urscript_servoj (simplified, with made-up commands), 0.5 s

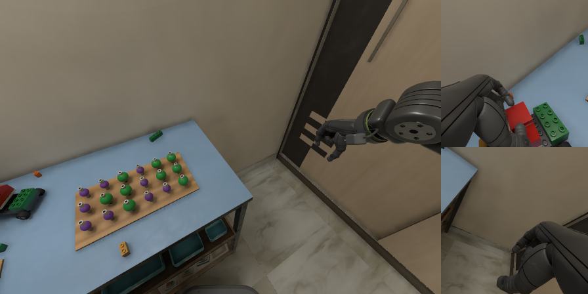R joints 87 81 -72 133 75 -75 44, 432 -269 205, 0 -1 -100, 99 17 -1, 26, tips 13 13 105, 13 66 105, 5 37 62, -8 33 56, -18 33 50. L joints 91 99 -103 60 140 -61 -37, 371 652 102, 8 -42 -90, -99 -16 -2, 19, tips 14 -17 91, 14 -59 92, 6 -37 56, -8 -35 51, -18 -34 46. Torso joints 633. Base. Head 0 46. Camera 133 1 524, 70 0 -72, 0 -100 0
right: servoj([1.5222, 1.4143, -1.2493, 2.3270, 1.3118, -1.3064, 0.7703])
right: rq_move(173)
right: set_thumb([0.013, 0.013, 0.105])
right: set_index([0.013, 0.066, 0.105])
right: set_middle([0.005, 0.037, 0.062])
right: set_ring([-0.008, 0.033, 0.056])
right: set_little([-0.018, 0.033, 0.050])
left: servoj([1.5947, 1.7201, -1.8052, 1.0505, 2.4359, -1.0600, -0.6433])
left: rq_move(196)
left: set_thumb([0.014, -0.017, 0.091])
left: set_index([0.014, -0.059, 0.092])
left: set_middle([0.006, -0.037, 0.056])
left: set_ring([-0.008, -0.035, 0.051])
left: set_little([-0.018, -0.034, 0.046])
set_torso([0.633])
set_base([0.000, 0.000, 0.0000])
set_head([-0.0009, 0.7990])

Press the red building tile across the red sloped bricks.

right: rq_move(174)
right: set_index([0.013, 0.065, 0.105])
right: set_ring([-0.008, 0.033, 0.055])
left: servoj([1.5958, 1.7439, -1.7658, 1.0944, 2.3913, -1.0663, -0.5993])
left: rq_move(177)
left: set_thumb([0.013, -0.014, 0.091])
left: set_index([0.013, -0.065, 0.092])
left: set_middle([0.006, -0.037, 0.062])
left: set_ring([-0.008, -0.035, 0.054])
left: set_little([-0.017, -0.033, 0.049])
